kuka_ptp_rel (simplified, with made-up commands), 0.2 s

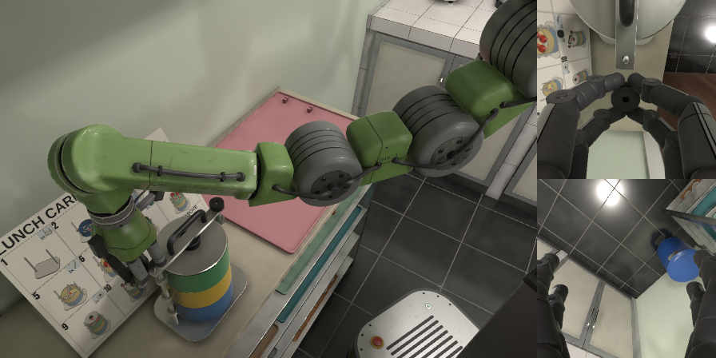R joints 32 -26 81 55 125 142 28, 409 -397 201, 0 0 -100, 42 91 0, 126, tips 18 -74 147, 18 74 147, -18 74 147, -18 -74 147. L joints 71 44 24 42 125 142 78, 270 752 266, 0 0 -100, -91 -42 0, 2, tips 19 8 146, 18 -10 146, -18 -7 145, -18 8 146. Torso joints 835. Base. Camera -148 760 859, 59 -37 -72, -53 -85 0

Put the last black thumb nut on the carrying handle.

R: PTP_REL {A1 0.01, A2 -0.06, A3 0.03, A4 0.04, A5 0.00, A6 0.01, A7 -0.02}
L: PTP_REL {A1 -0.01, A2 -0.26, A3 0.29, A4 0.11, A5 -0.21, A6 0.29, A7 -0.21}
L: GRIP(0.0)
L: SET_middle({middle_x 0.0, middle_y -1.0, middle_z 0.4})
L: SET_ring({ring_x 0.0, ring_y 1.6, ring_z 0.9})
